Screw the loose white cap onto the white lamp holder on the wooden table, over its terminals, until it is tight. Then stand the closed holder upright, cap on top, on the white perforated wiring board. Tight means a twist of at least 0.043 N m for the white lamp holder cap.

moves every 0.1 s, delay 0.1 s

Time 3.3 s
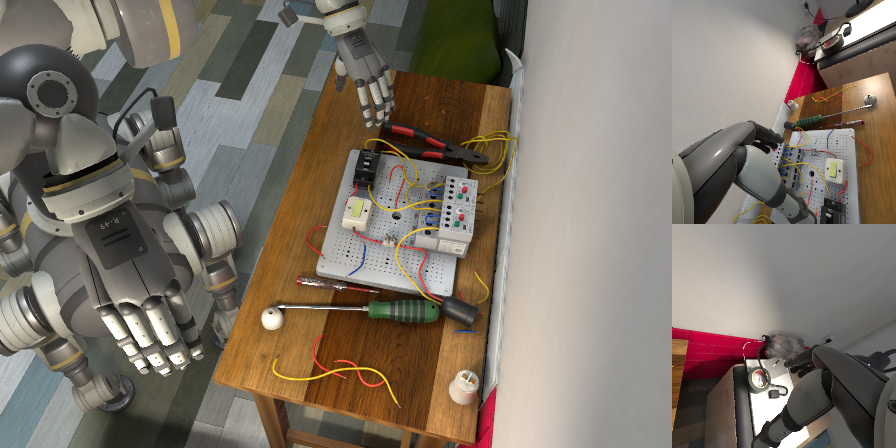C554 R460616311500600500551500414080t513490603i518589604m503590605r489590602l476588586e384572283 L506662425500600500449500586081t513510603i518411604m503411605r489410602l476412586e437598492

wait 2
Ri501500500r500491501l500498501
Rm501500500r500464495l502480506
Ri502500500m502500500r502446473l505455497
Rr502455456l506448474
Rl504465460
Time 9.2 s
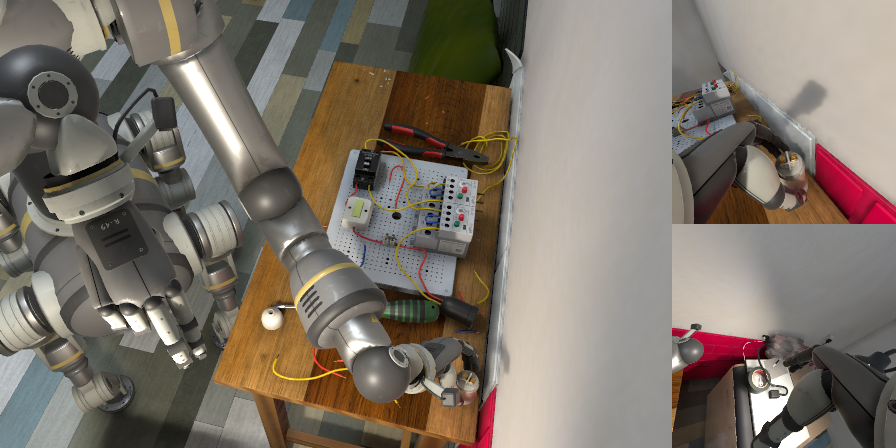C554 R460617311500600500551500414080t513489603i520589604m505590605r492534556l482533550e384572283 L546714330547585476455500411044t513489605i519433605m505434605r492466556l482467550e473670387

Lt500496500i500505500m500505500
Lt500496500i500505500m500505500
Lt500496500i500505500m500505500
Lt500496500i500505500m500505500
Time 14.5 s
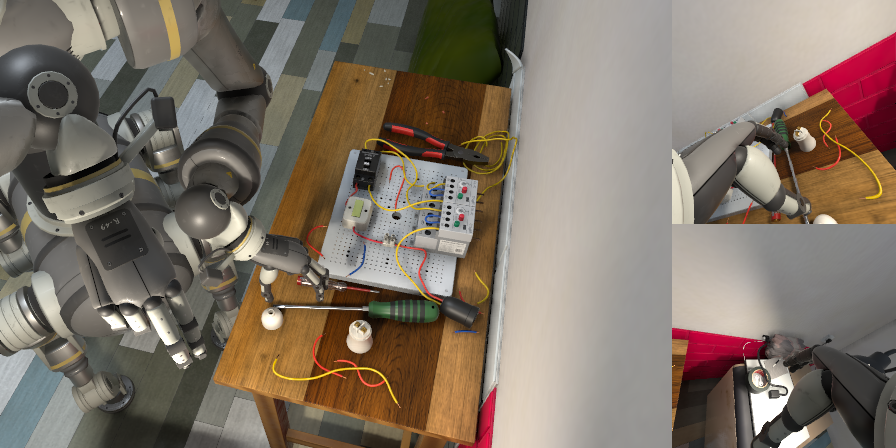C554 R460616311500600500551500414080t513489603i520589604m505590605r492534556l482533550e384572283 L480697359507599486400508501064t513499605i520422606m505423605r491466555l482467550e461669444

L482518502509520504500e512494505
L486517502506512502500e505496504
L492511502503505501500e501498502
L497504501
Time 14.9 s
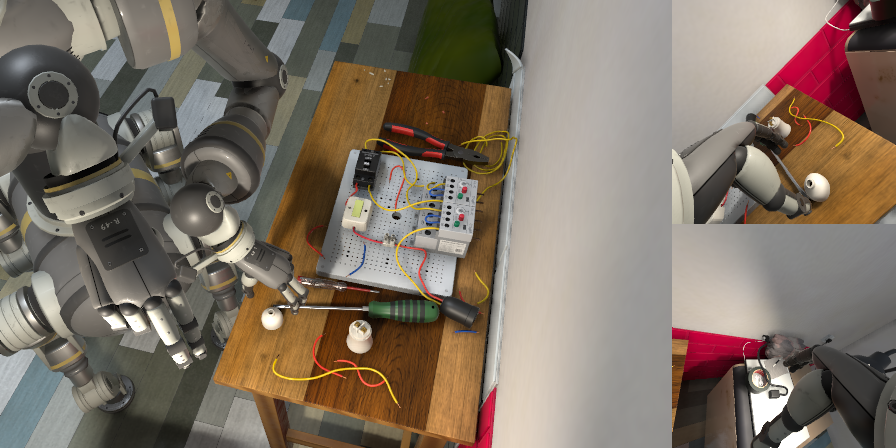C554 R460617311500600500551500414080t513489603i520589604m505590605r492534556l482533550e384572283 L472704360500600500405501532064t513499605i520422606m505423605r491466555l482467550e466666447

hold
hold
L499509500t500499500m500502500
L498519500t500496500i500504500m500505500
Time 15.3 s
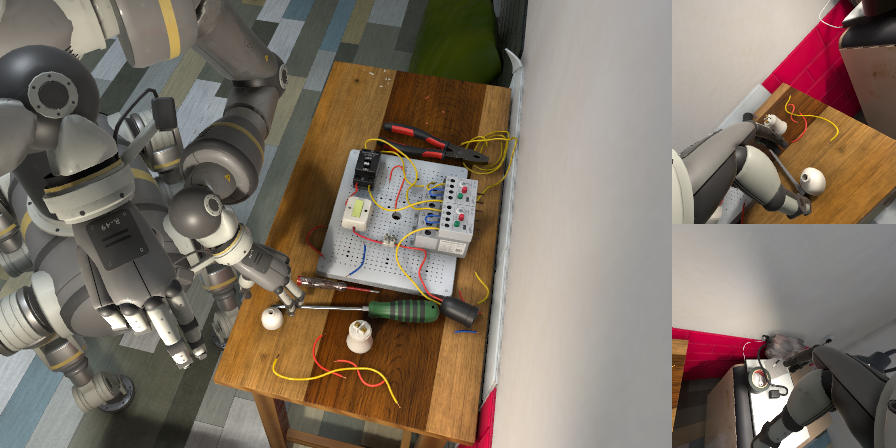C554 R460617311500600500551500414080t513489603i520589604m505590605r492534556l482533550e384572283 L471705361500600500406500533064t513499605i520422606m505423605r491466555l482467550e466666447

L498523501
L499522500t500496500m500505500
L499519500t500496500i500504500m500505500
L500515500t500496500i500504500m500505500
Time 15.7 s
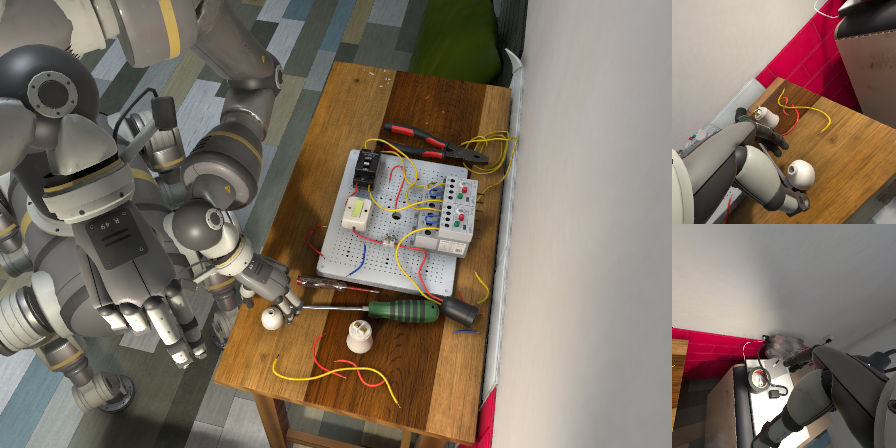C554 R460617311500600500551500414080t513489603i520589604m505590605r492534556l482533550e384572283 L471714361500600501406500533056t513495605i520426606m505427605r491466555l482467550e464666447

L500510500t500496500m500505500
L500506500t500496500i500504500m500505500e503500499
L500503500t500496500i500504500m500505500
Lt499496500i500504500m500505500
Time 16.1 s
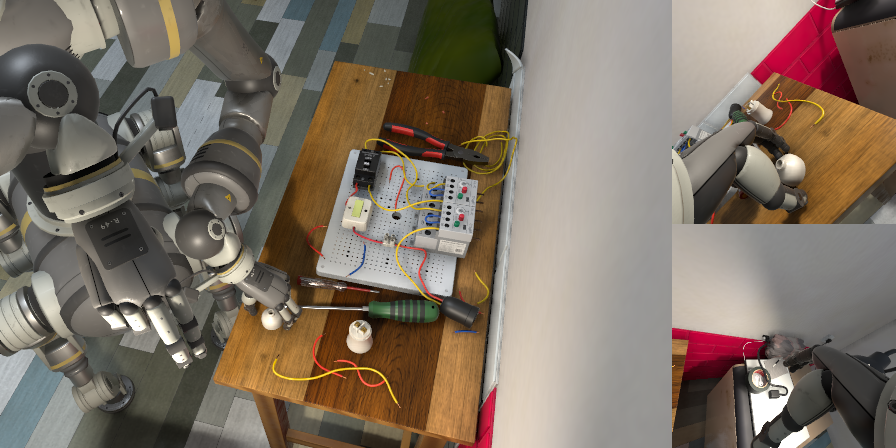C554 R460616311500600500551500414080t513489603i520589604m505590605r492534556l482533550e384572283 L471719361500600500406500533047t513491605i520430606m505433605r491466555l482467550e464667447

Lt499496500i500505500m500505500
L500500500t500496500i500505500m500505500
Lt500496500i500506500m500505500
Lt500495500i500506500m500505500
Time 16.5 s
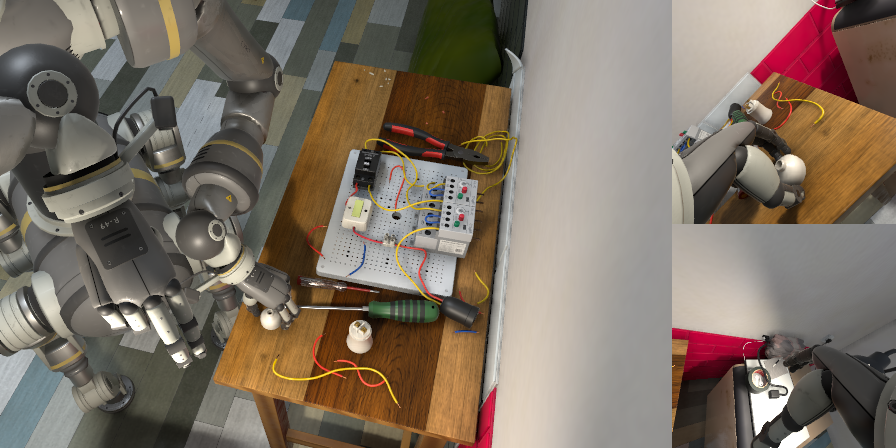C554 R460616311500600500551500414080t513489603i520589604m505590605r492534556l482533550e384572283 L471719361500600500406500533036t512487605i520436606m505440605r491466555l482467550e464666447

Lt500495500i500506500m500505500
Lt500500499i500506500m500500499
Li500507499m500500499
Lt500492499i499503499m500504499
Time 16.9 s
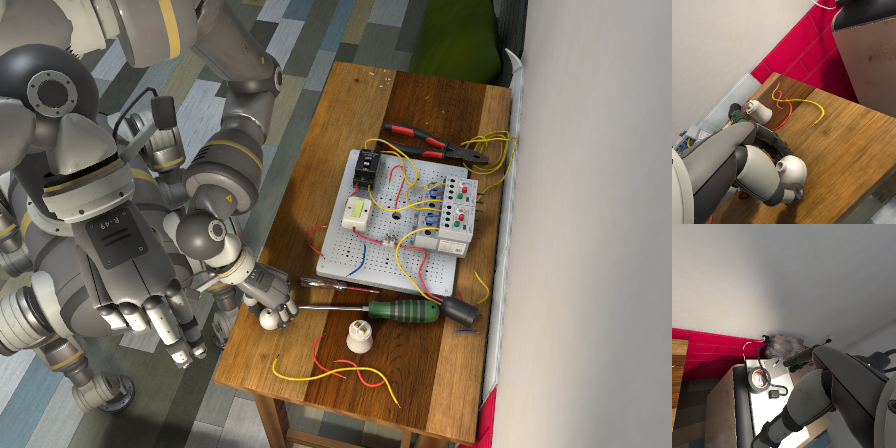C554 R460616311500600500551500414080t513489603i520589604m505590605r492534556l482533550e384572283 L471719361500600500406500533030t513485605i520442606m505442606r491466555l482467550e464666447

Lt501484497i499504498m500507498r500500498l500500498
Lt501486498i499502499m500506499l501500498
Lt501487498i499505499m500506498r500500497
Lt501487498i499506499m500507498l501499498
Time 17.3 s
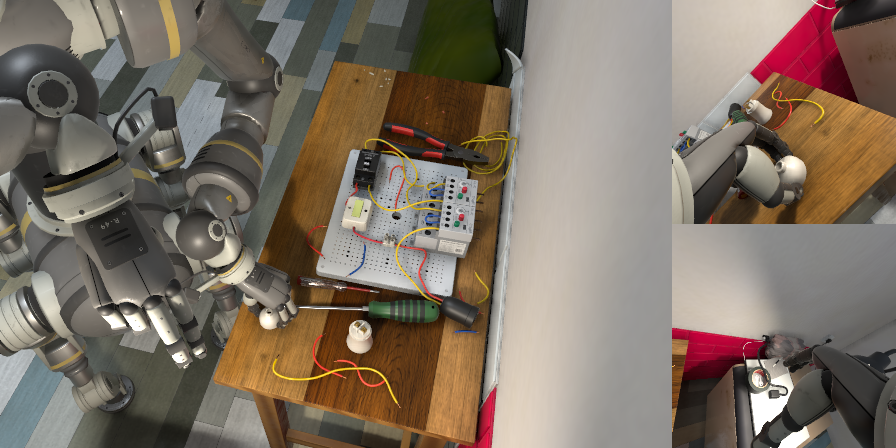C554 R460616311500600500551500414080t513489603i520589604m505590605r492534556l482533550e384572283 L471719361500600500406500533029t513484604i520443605m505443605r491466554l482467549e464666447

L500498500r500500498
L501489500r500500498l500500498
L503477499500499500500r500500498l500500498
L507465498500493500500
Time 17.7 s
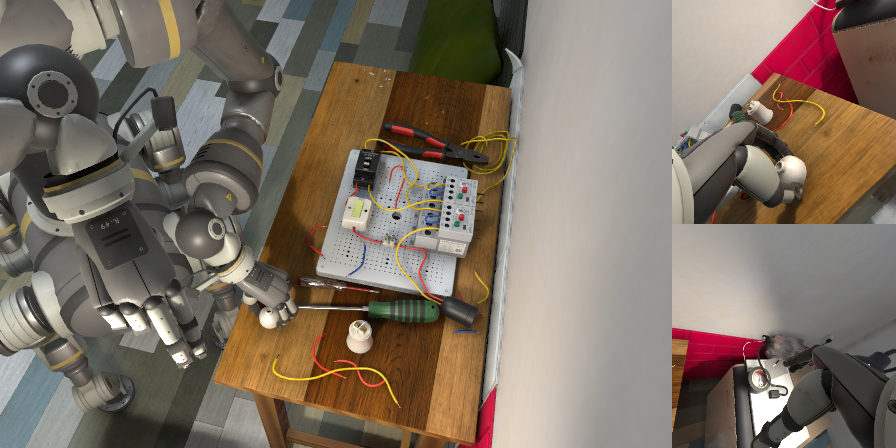C554 R460617311500600500551500414080t513489603i520589604m505590605r492534556l482533550e384572283 L471717361500600500406500533028t513484605i520443606m505443606r492466552l482467547e464666447

L512458496500486500500r500500498l500500498e496508486
L523460493500479500500t501486497r500499498l500499498e496513474
L536466490500475500500t501484497i499507498m500508497e489518463
L544480487500474500500t501483496i499508498m499509496r500499498e478521457
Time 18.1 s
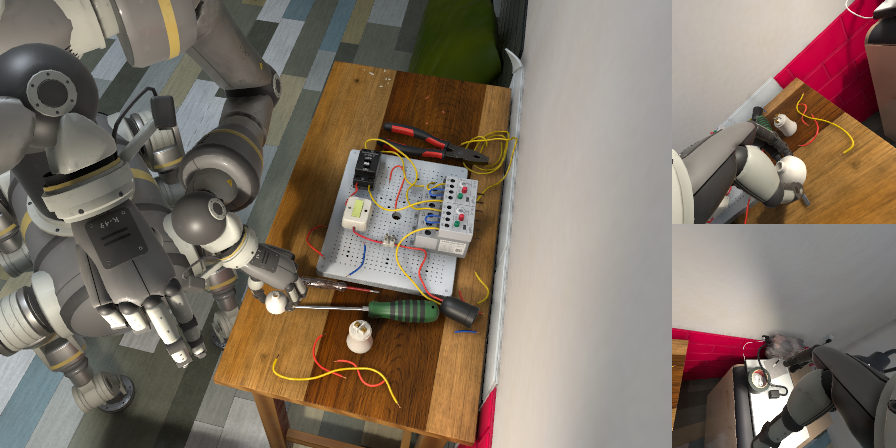C554 R460616311500600500551500414080t513489603i520589604m505590605r492534556l482533550e384572283 L477701359500600500401500514028t513484605i520443606m505443606r492466549l482467544e463669441

L547494486500476500500t501482496l500499499e475518453
L546502488501482499500r500499499e490511460
L541507490501489499500m500509497r500499499e507504472
L534510491500494499500e512501483
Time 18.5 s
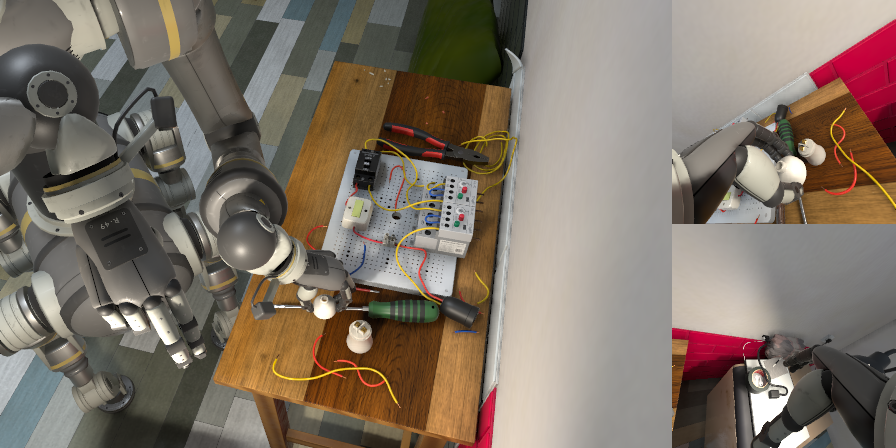C554 R460616311500600500551500414080t513489603i520589604m505590605r492534556l482533550e384572283 L496696353499600500402499480028t513484604i520443605m504443605r492465548l482465543e455677423

L525509493e505500488
L513505496e500501494
L504502499t501485497i499506498m500508497e499500498
Lt501487498i499505499m500507498
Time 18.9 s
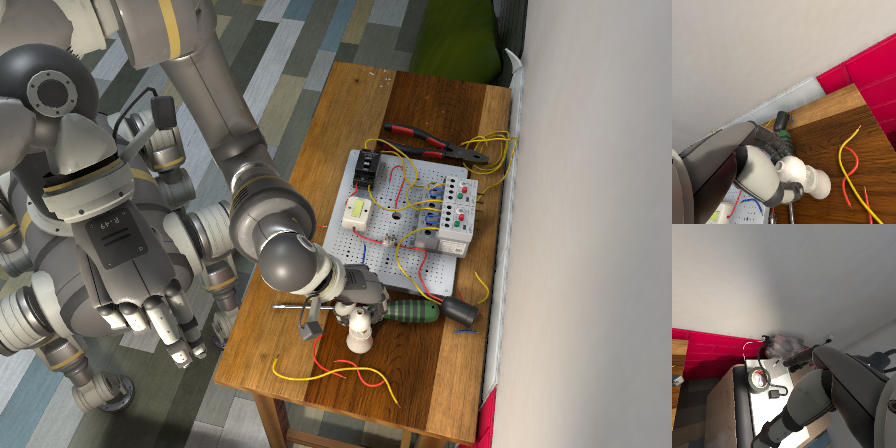C554 R460616311500600500551500414080t513489603i520589604m505590605r492534556l482533550e384572283 L507700350500600500403500475028t513484604i520443605m505443605r492464547l482465543e458677417

hold
L500501500
L501505500m500507497
L501509501
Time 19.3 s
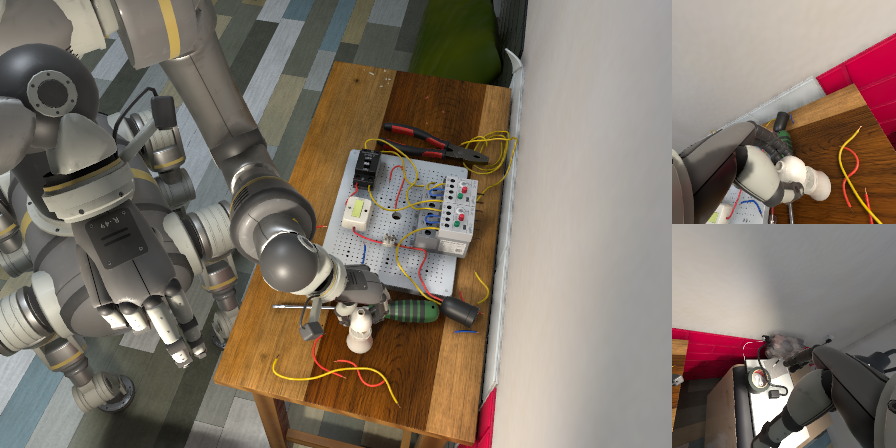C554 R460616311500600500551500414080t513489603i520589604m505590605r492534556l482533550e384572283 L507700350500600500403500475028t513484605i520443606m505443605r492464547l482465543e458677417

L501511502
L501511501
L501510500
L500508500
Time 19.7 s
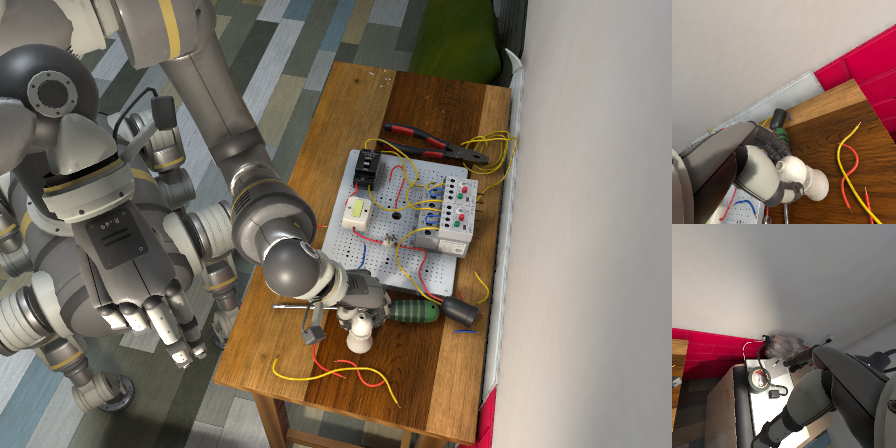C554 R460616311500600500551500414080t513489603i520589604m505590605r492534556l482533550e384572283 L508704351500600500403500475028t513484605i520443606m505443605r492464547l482465543e457677418

L500506500
L500505500
L500504500
L500504500
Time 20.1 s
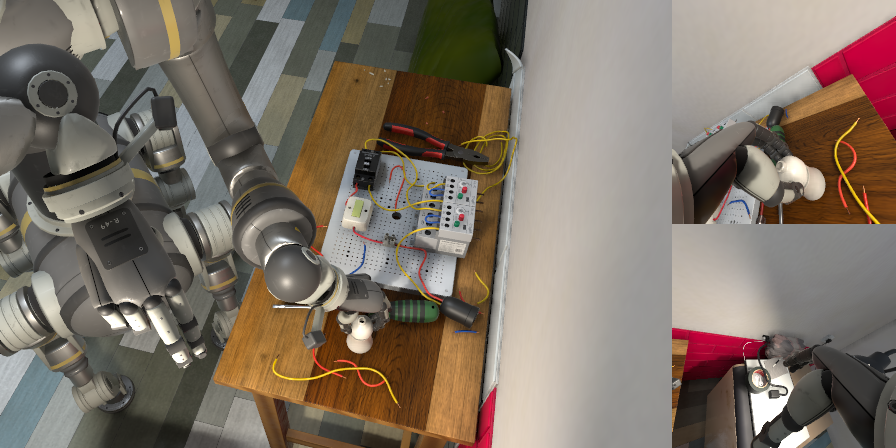C554 R460616311500600500551500414080t513489603i520589604m505590605r492534556l482533550e384572283 L508707351500600500403500475028t513484605i520443606m505443605r492464547l482465543e456677419

hold
Lt499487498
hold
hold
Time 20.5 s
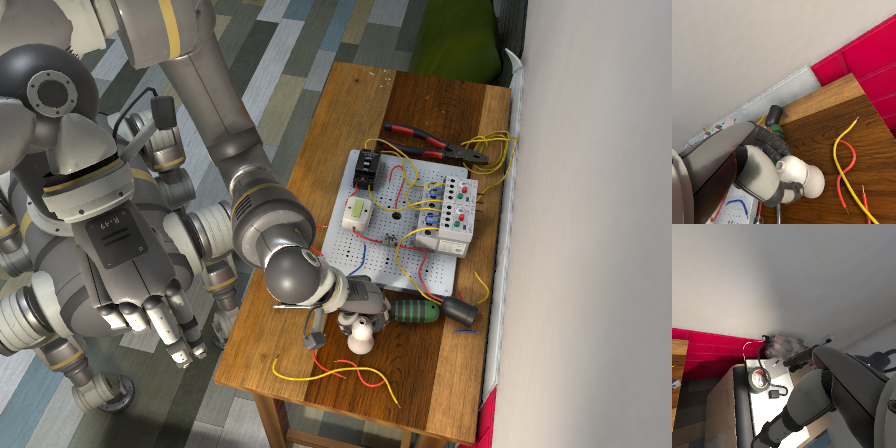C554 R460616311500600500551500414080t513489603i520589604m505590605r492534556l482533550e384572283 L508708351500600500403500475028t513484605i520443606m505443605r492464547l482465543e456677419

L500501500500502500500t500484496i500507498m500508497
L500502500500505500500t500483496m500509497
L500502500500513500500t501482496i499508498m500510497
L500503500500526500500t501482496
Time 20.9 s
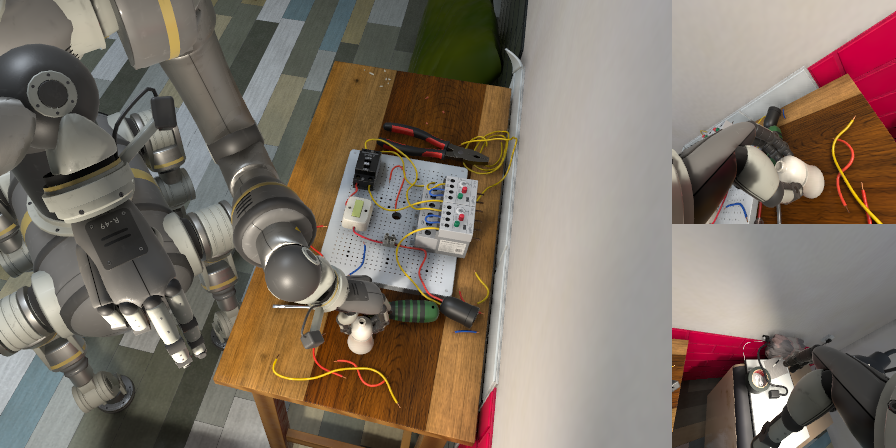C554 R460616311500600500551500414080t513489603i520589604m505590605r492534556l482533550e384572283 L508708351500600500402500480028t512483605i521443605m505443605r492464547l482465543e457677420

L500503500500535500500
L500502500500538500500
L500502499500538500500
L499503500500538501500
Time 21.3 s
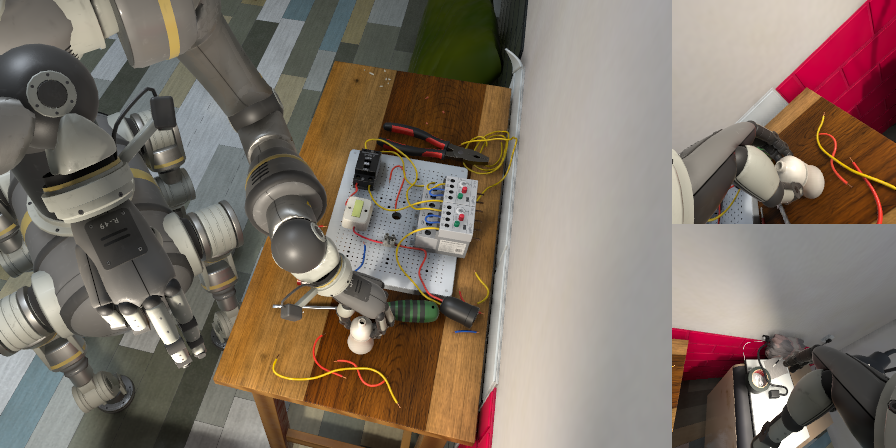C554 R460617311500600500551500414080t513489603i520589604m505590605r492534556l482533550e384572283 L508708350501600500405501530028t512484605i520443605m505443605r492464547l482465543e464672433

L499503500500538501500
L499503500500538500500
L499503500500538500500
L499503500500538501500
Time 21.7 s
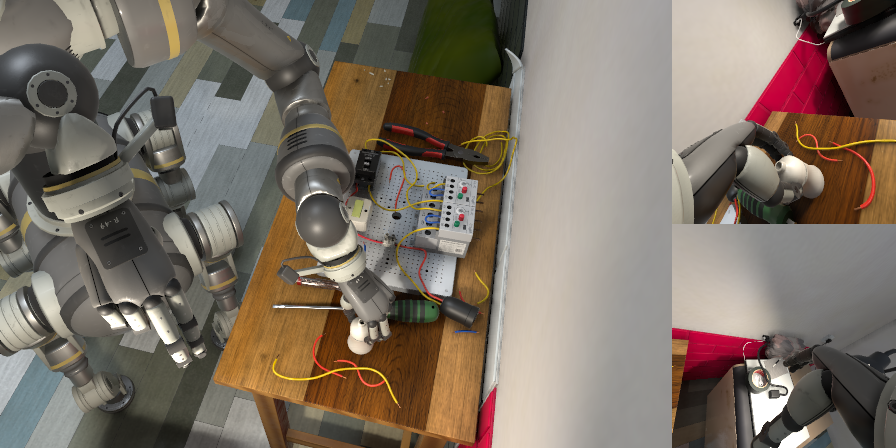C554 R460616311500600500551500414080t513489603i520589604m505590605r492534556l482533550e384572283 L508708350501600500435501576028t512484605i520443605m505443605r492464547l482465543e480661445

L499503500500538501500
L499503501500538500500
L500503501500529500500
L500503501500514501500
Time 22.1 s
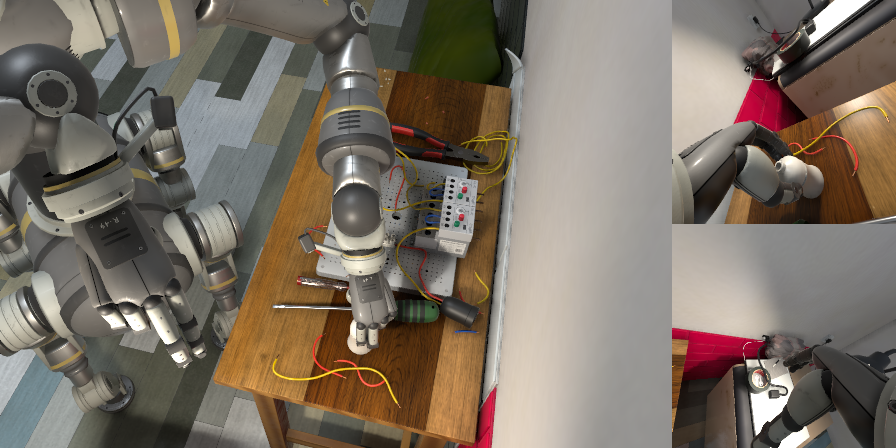C554 R460616311500600500551500414080t513489603i520589604m505590605r492534556l482533550e384572283 L508709350501600500485500599028t512484605i520443605m505443605r492464547l482465543e500643448

hold
L500503501
hold
R500507500503499497500t500503501i500494501m500497500 L499500501
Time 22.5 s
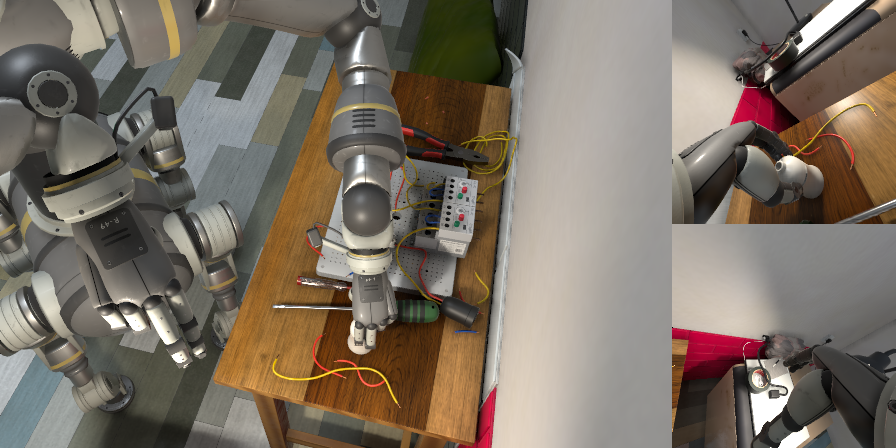C554 R460616311500600500551500414080t513489603i520589604m505590605r492534556l482533550e384572283 L508709350500600500492500600028t512484605i520443605m505443605r492464547l482465543e505638447

R501519500507499493500t500505501i500492501m500495500 L498495500
R500531500512498488500m500495500 L497490499500497500500
R500536500517496483500t500504501i500496500m500495500 L496486498500492500500t502487498i500504499m499508497
R500538500520495480500t500505500m500495500 L494484497500488500500
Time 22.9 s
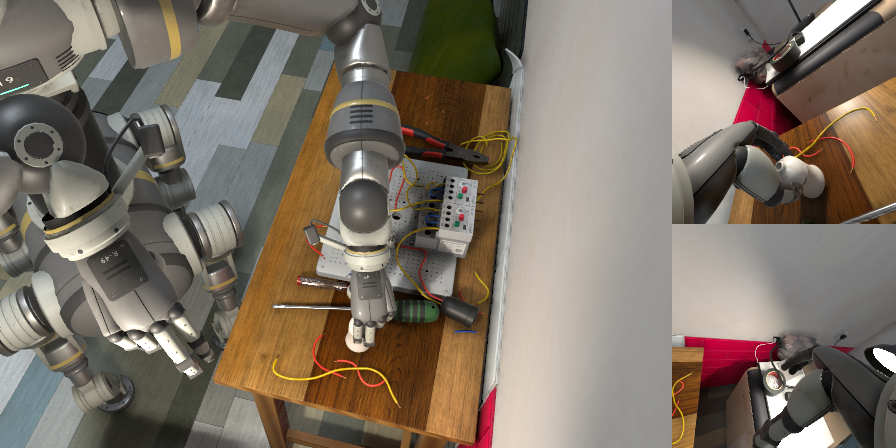C554 R461626312513598513553504416076t513494604i520581605m505585605r492534556l482533550e379580279 L507706350500600500488500599028t512484605i520443605m505443605r492464547l482465543e505637447

R500537500521495478500t500504501m500499500 L494483496500485500500
R501536501522496478500t500515502i500493501m500494501r500500498l500500499 L493483497500481500500t501487497
R501535501522496478500t500501500i501500500m500498500r500500499l501500500 L492483497500478501500
R502535501522495478500t500505500i500497500m500496500 L492484496500477503500t500486497i499505499
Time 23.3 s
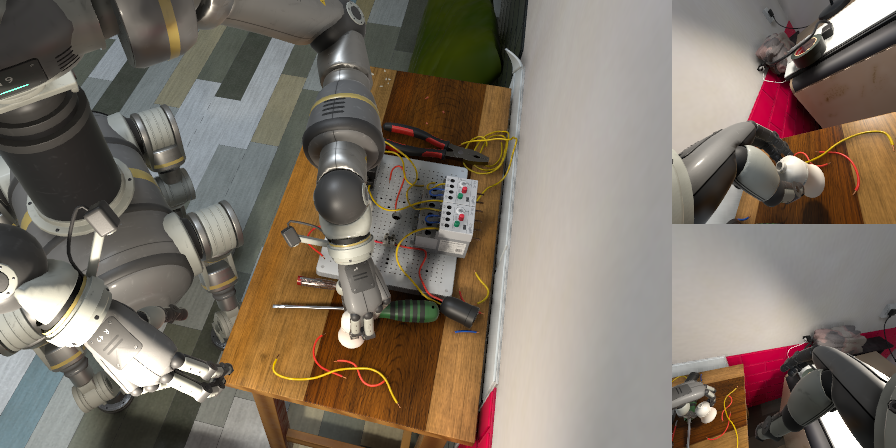C554 R462641313541580544562512422063t513503606i520577606m505580606r492534555l482533550e361604276 L504698348499600500464500593028t513484605i521443605m504443605r492464547l482465543e499644449

R502536501522495478500t500512499i499494500m500493499r500501498l500501498e466546514 L491485495499477504500t500485497i499506499
R503538502522496478500t500496499i500502500m500501500r500500501l500501500e474543517 L489487495499476505500
R504541503522496478500l500500501 L488488495500476505500
R504543505519496480500l500500501 L487489493500477505500
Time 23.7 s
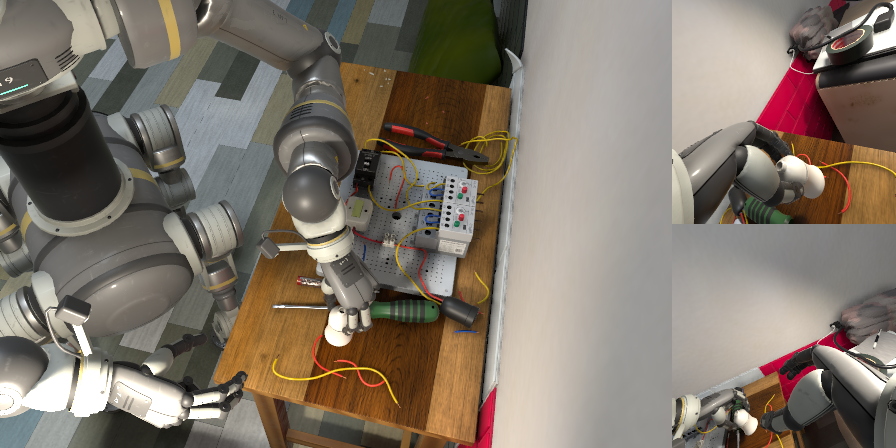C554 R464656315558545568571513431056t513507605i520575606m505576605r492534554l482533549e346624282 L499692347493600497433497574028t513484605i520443606m504443605r492464547l482465543e489655446

R505545507515497484500 L486492493501478506500m500509496
R508547509510498489500 L485494493501479506500i499506498
R511550513505499495500 L485495493501480505500
R513547516 L486497493501483505500t500484497
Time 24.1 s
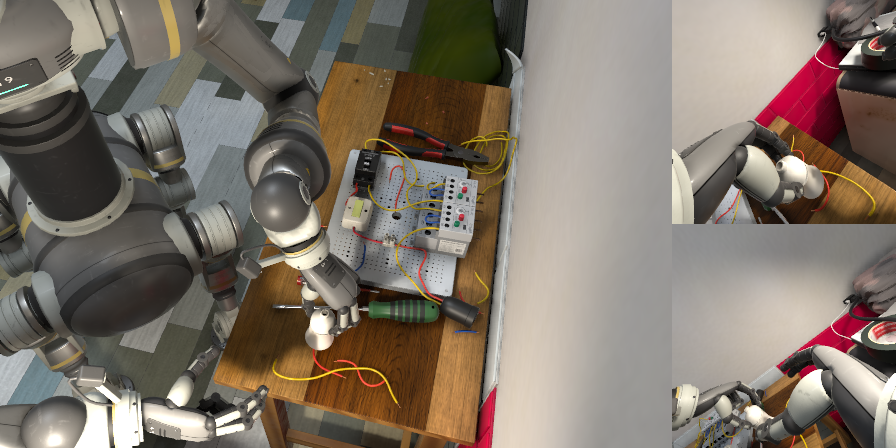C554 R467676318561519577577511437068t513499605i520579606m505580606r492534556l482533550e348639289 L493689344486599495413490549028t513484605i520443605m504444605r492464547l482465543e479666435

R513539516 L486498494501486505500
R512530516 L488499495502489503500
R511521515 L489500495501492502500
R509512510 L492500496501495502500
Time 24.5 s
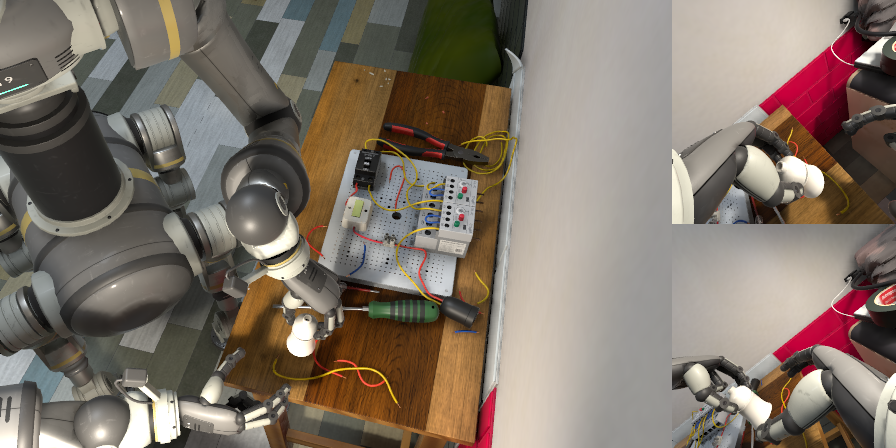C554 R472691325561518577577511437068t513499605i520579606m505580606r492534556l482533550e357650296 L487688341481598493406484530028t513484605i520443605m504444605r492464547l482465543e472672426

R504505504
hold
hold
hold
R505501508t500503500i500498500m500497500
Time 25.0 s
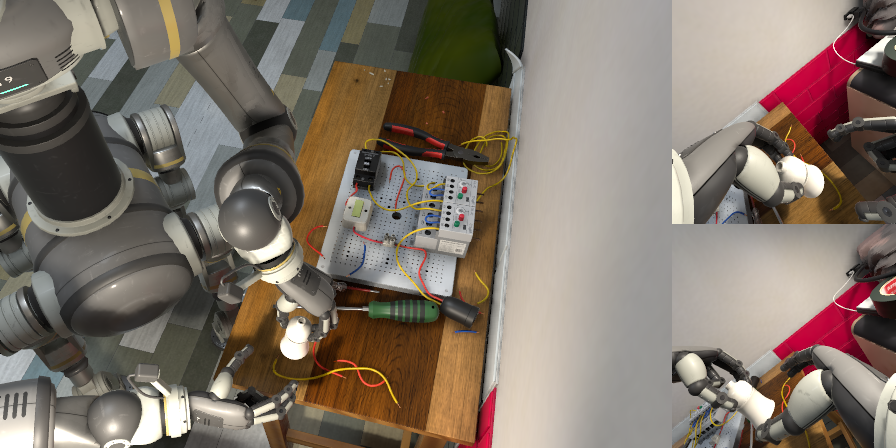C554 R474693327561518577577511437068t513499605i520579606m505580606r492534556l482533550e359652299 L485687340480598493405483527028t513484605i520443605m504444605r492464547l482465543e470673423

R510502515t500504500i500497500m500495500
R513503519t500504500i500497500
R513503518t500504500i500497500m500495500 L500500500
R512503516t500504500i500497500m500495500
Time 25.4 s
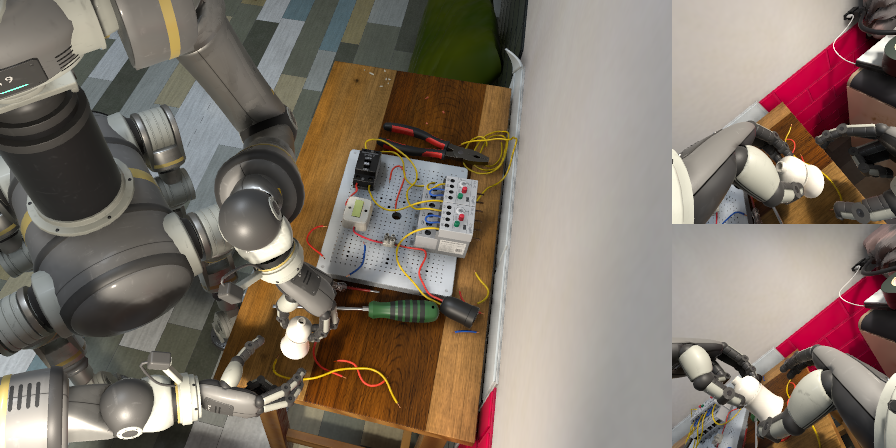C554 R478694332561518577577511437061t513502605i520577606m505576606r492534556l482533550e362656302 L486688340480598493405483527028t513484605i520443605m504444605r492464547l482465543e470673423

R510503513t500504500i500497500m500495500
R506503509t500504500i500497500m500495500
R504501506t500504500i500496500m500495500
Rt500504500m500495500
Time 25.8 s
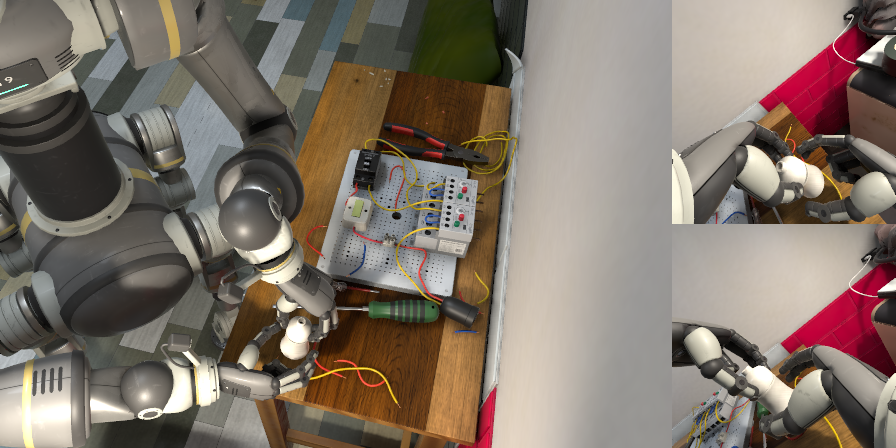C554 R482696338561518577577511437052t513506605i520573606m505570606r492534556l482533550e365660307 L485688340480598493405483527028t513484605i520443605m504444605r492464547l482465543e470673423

Rt500504500i500496500m500495500
Rt500504500i500496500m500495500
Rt500504500i500496500m500494500
Rt500504500i500495500m500494500 Lt499484496i499505499
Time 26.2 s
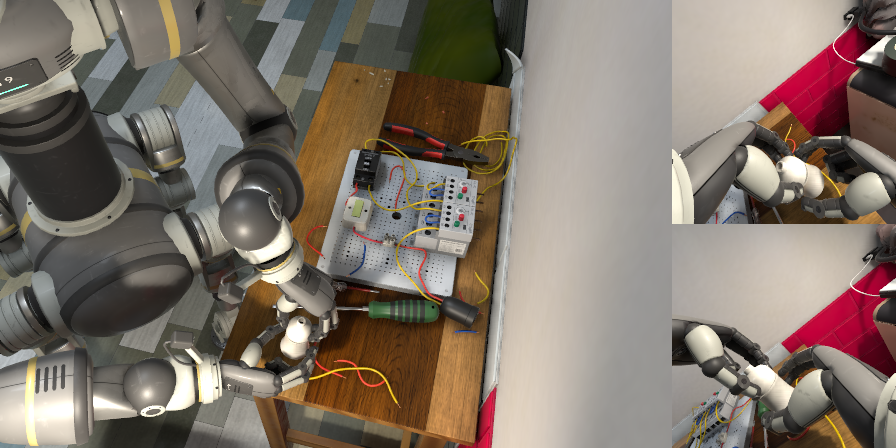C554 R482696338561518577577511437043t513511605i520569606m505564606r492534556l482533550e365660307 L486688340480598493405483527028t513484605i520443605m504444605r492464547l482465543e470673423

Rt500504500i500495500m500499500
Rt500504500i500494500
Rt500505500i500494500
Rt499500500i500494500
